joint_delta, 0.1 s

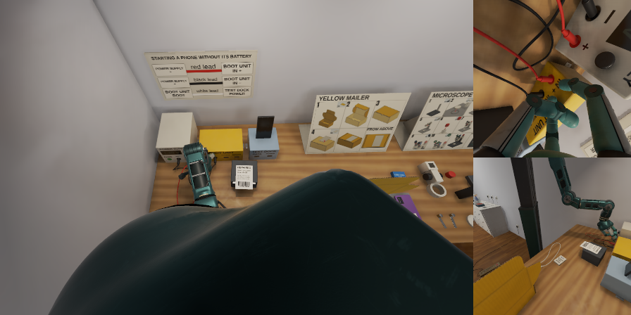R joints 25 15 75 0 -91 15, 498 -217 78, 48 -40 -78, 60 -50 63, 32, tips 0 30 106, 19 11 153, -19 11 152. Torso joints 784. Base. Head -42 62. Camera 78 -43 900, 35 -31 -88, -67 -74 0

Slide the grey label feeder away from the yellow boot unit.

R517492534504459486501t500500499i500500500m500500500 B500500500 E501500
